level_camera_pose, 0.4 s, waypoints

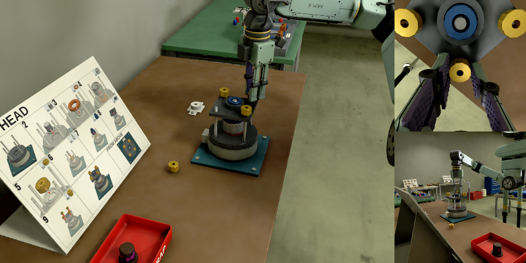R 147 461 901, 0 100 0, -44 0 90, 26. Base. Camera 643, 0 55 84, 100 1 0
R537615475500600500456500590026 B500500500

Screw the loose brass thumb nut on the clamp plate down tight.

R537615475500600500433500574041
